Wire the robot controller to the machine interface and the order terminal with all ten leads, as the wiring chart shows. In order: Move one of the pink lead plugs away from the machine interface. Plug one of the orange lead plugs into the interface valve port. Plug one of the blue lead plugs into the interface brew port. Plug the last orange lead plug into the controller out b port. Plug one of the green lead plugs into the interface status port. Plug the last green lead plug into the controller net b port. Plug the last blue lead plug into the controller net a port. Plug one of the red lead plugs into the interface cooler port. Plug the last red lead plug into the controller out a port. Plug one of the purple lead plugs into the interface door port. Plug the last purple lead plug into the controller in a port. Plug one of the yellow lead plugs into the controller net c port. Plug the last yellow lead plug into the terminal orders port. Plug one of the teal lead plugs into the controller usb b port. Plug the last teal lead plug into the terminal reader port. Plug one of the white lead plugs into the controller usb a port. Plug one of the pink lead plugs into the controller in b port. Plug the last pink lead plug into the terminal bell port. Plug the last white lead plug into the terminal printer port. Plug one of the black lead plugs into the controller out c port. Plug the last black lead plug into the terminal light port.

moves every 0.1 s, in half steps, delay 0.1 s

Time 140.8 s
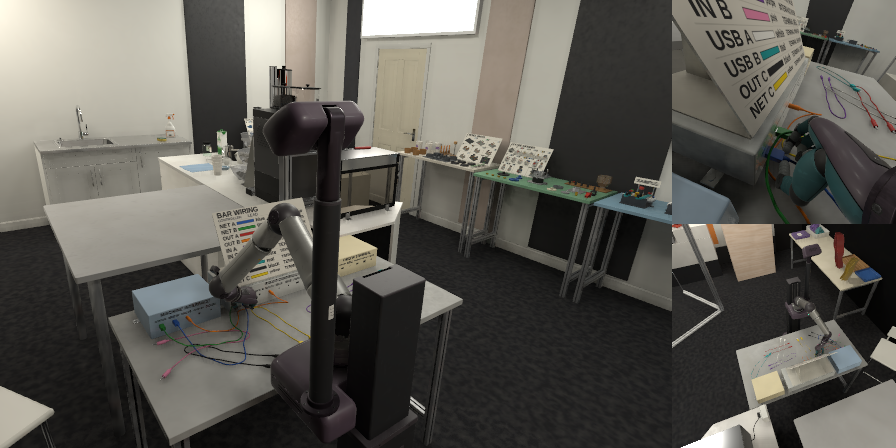C521 R418715602478589540577491563003t514534607i518559609m507545562r490543556l478542551e465606548

R505498498
R510498493
R513498491
R516498485
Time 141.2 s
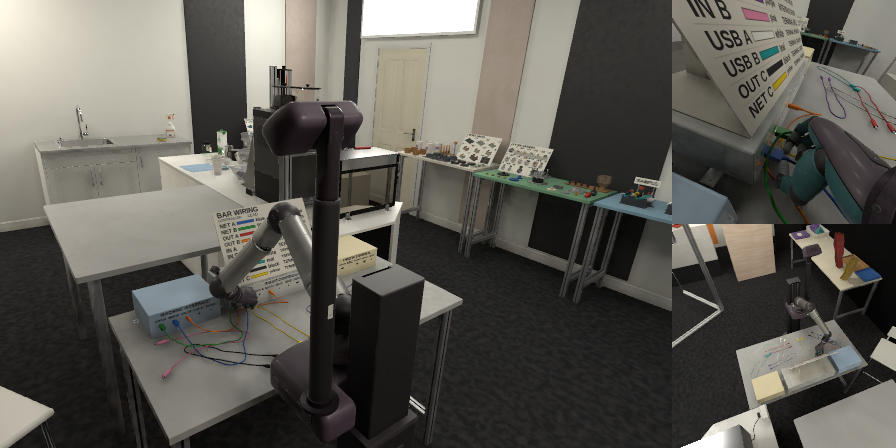C521 R419715602477589540577491563003t517534607i518559609m507545562r490543556l478542551e466605548

R519498482
R520498481t503524483i505479485
R512498488t502518488i503484490
R505500494t502519488
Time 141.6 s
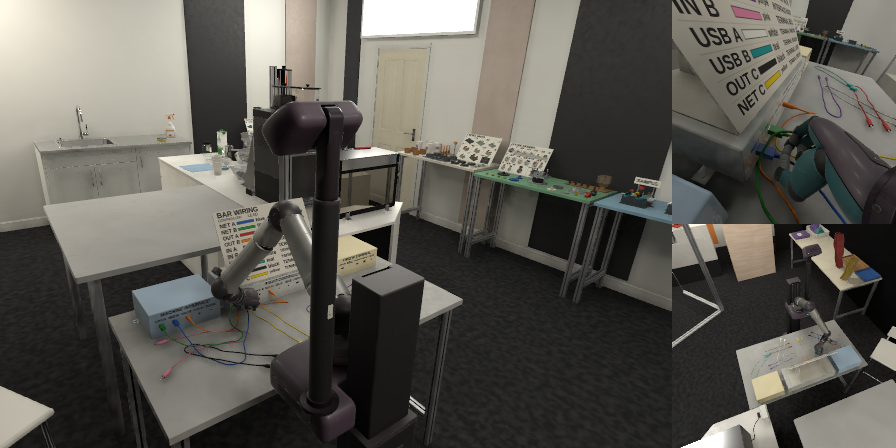C521 R421715599478589540577491563000t519541603i520550604m507545562r490543556l478542551e467604547

R502498501t499501503i500499503m499498512r500498510l501497509
R502498501t499499501i500501502
Rt500509495i501492496m500499508r500499507l501499506
Rt503520486i504483487m500501498r500500498l500501499
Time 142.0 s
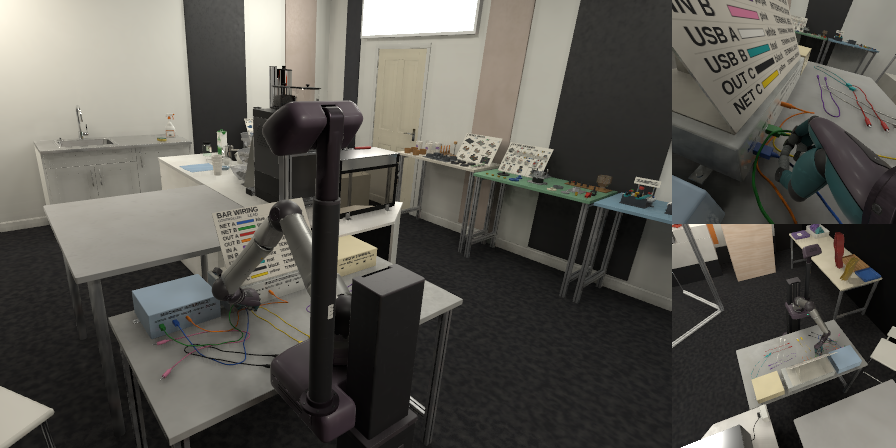C521 R422715599478589540577491563000t518540607i520551607m506543573r490541565l479539559e467604547

Rt504524482i504479483m500500497r500500497l501500497
Ri503479483m500500497l501500498
Rt504518486i504484487m500499500
R502500501t502505495i501497495m500500502r500500502l500500501
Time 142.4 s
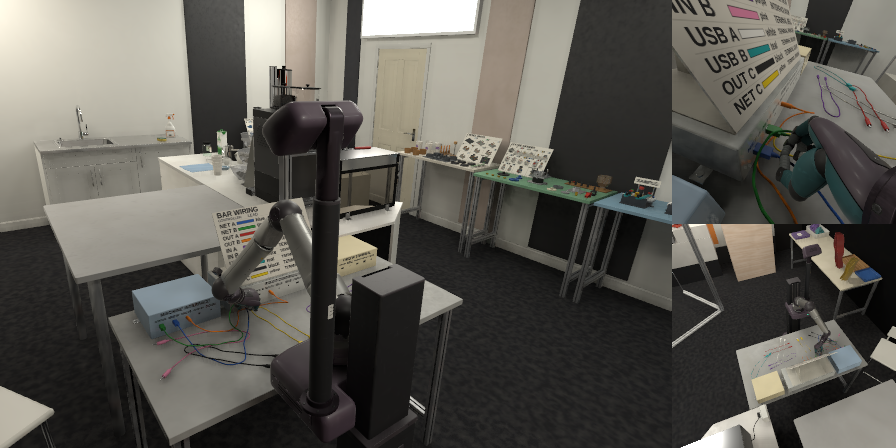C521 R421715599478589540577491563000t517542606i520551607m506543570r490541562l479539556e467604547

R495502506t501492500i499510500l500500502
R486504516499500502500t500487502i498514501m500501503r500500502
R480502524t500488503m500501503r500500502l500500502
R478500527498500504500t499493501r500500502l500500502
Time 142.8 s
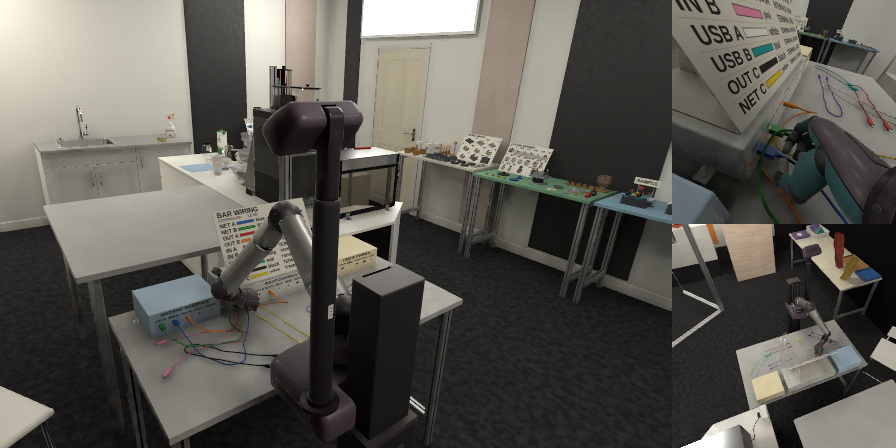C521 R419716601477589540577492563007t518531607i518563608m506544573r490540564l479539558e466606548

R483498523m500500501
R489498515t500500499
Ri499502501
R498498504
